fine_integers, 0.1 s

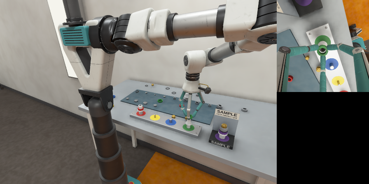R 229 -381 93, 0 0 -100, -57 82 0, 23, tips 0 -19 198, 15 9 198, -16 9 198. Base. Camera -466 -507 561, 78 47 -42, 48 -87 -8
22930,-38098,9263,9368,-29960,-29,2331,0,-1856,19829,1485,904,19818,-1561,941,19823,0,0,0

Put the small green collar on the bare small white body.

22912,-38072,8737,9363,-29963,-48,868,0,236,19177,-943,-679,18716,917,-581,18723,-2,0,0
